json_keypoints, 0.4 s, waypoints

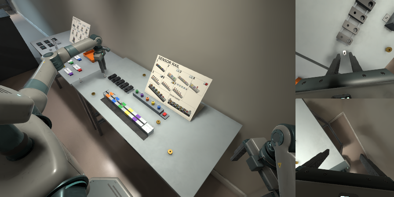R 525 -498 244, 0 0 -100, -65 -76 0, 128. L 652 646 77, 0 0 -100, -78 -62 0, 36. Base. Camera 174 -387 814, 48 51 -71, 71 -70 -1
{"right": {"points": [524.8, -497.6, 364.5, 573.1, -441.6, 244.5, 476.5, -553.7, 244.5]}, "left": {"points": [651.7, 645.9, 197.4, 630.1, 628.3, 77.3, 674.3, 663.3, 77.5]}, "base": [0.0, 0.0, 0.000]}

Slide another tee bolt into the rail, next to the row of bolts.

{"right": {"points": [524.9, -497.7, 364.4, 573.2, -441.6, 244.4, 476.6, -553.8, 244.4]}, "left": {"points": [653.6, 646.3, 152.2, 631.6, 628.7, 32.3, 675.8, 663.6, 32.2]}, "base": [0.0, -0.1, 0.000]}
